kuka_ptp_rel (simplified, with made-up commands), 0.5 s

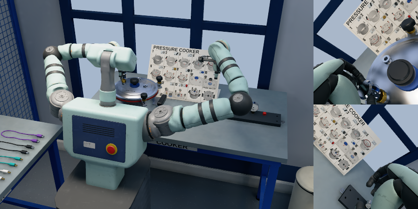R joints 117 107 -76 110 125 -93 60, 473 -379 1143, 0 0 -100, 100 0 0, 19, tips 13 17 91, 14 62 91, 5 36 63. L joints 115 64 -73 117 111 -104 113, 502 106 1070, 0 0 -100, -100 0 0, 15, tips 14 -20 91, 14 -57 92, 6 -38 53. Torso joints 181. Base. Camera -1067 -563 1924, 82 25 -52, 29 -96 -1

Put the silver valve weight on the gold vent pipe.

R: GRIP(19.0)
L: PTP_REL {A1 -1.57, A2 -0.22, A3 -0.46, A4 0.98, A5 -2.24, A6 0.96, A7 0.61}
L: GRIP(0.5)
